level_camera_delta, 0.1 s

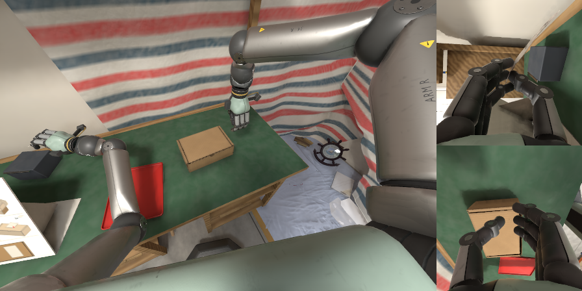R 77 435 482, 0 100 0, 45 0 -89, 13, tips 0 -16 145, 23 14 147, 0 14 146, -23 14 147. L -685 428 373, -98 9 15, 9 100 -1, 0, tips 0 7 144, 23 -2 146, 0 -6 147, -23 5 143. Base. Head -10 50. Camera 1353, 0 77 64, 100 0 0

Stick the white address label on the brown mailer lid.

R500500500500500500487t500509496i500495498m500496498r500496498 L526496537499513499500t500490495i500501500m500517491r500500500 B500500500
